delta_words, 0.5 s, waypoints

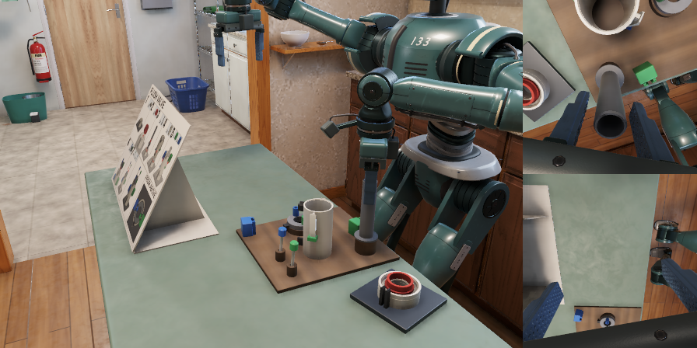R -61 213 1244, 0 100 -1, 81 0 59, 110. L 201 404 811, 0 100 1, 22 0 98, 46. Base. Camera 546, -1 40 91, 100 3 0

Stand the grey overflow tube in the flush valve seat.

R right 0 L down 9 tipaway 0 close 40 B500500500
